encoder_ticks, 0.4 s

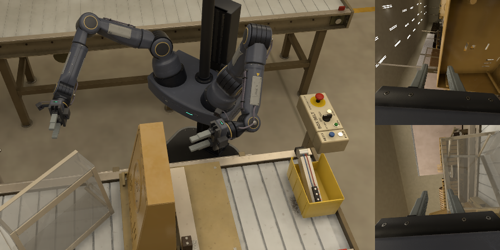R joints 35 52 35 80 90 33 -59, 723 -200 331, 80 59 1, 1 1 -100, 40. L joints -6 10 -43 110 -80 -64 -43, 532 323 455, 88 -47 1, 0 -1 -100, 40. Torso joints 530. Camera 1305 833 1628, -54 -37 -76, -59 81 2
2448,2642,2447,2954,3067,2429,1379,40,1974,2158,1561,3297,1141,1315,1556,40,530

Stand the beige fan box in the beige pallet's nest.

2448,2642,2447,2954,3067,2428,1379,40,1964,2125,1561,3327,1151,1351,1536,40,530
